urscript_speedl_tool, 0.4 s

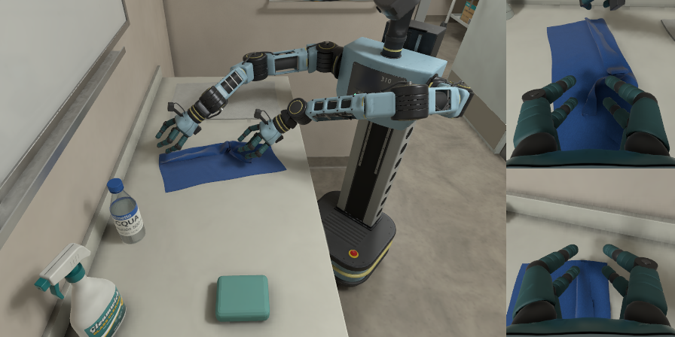R -294 682 904, -76 60 -24, -29 0 96, 33, tips 19 -25 131, 19 25 131, -19 25 131, -19 -25 131. L -23 693 896, -79 62 -2, -3 -1 100, 40, tips 19 28 131, 19 -28 131, -19 -28 131, -19 27 131. Camera 1657, 0 66 75, 100 -1 0

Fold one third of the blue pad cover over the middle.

speedl(in_tool([0.000, 0.002, 0.001, 0.00, 0.00, 0.00]), a=5) # right
rq_move(179) # right
set_thumb([0.000, 0.000, 0.000]) # right
set_index([0.000, 0.000, 0.000]) # right
set_middle([0.000, 0.000, 0.000]) # right
set_ring([0.000, 0.000, 0.000]) # right
speedl(in_tool([0.013, 0.005, 0.016, -0.04, 0.06, 0.03]), a=5) # left
rq_move(164) # left
set_thumb([0.000, 0.000, 0.000]) # left
set_index([0.000, 0.000, 0.000]) # left
set_middle([0.000, 0.000, 0.000]) # left
set_ring([0.000, 0.000, 0.000]) # left
